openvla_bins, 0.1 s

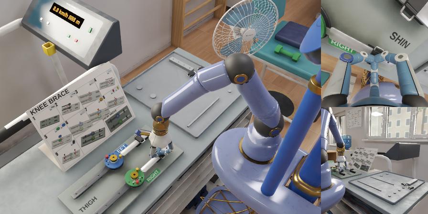R -2 195 1321, -1 70 72, 64 -54 54, 0, tips 0 -6 131, 6 3 131, -5 3 132. Base. Camera 1138, 1 -69 -72

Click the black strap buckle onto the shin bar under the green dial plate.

128 126 127 128 128 128 31 128 128 128 128 128 128 128 128 128 128 128 128
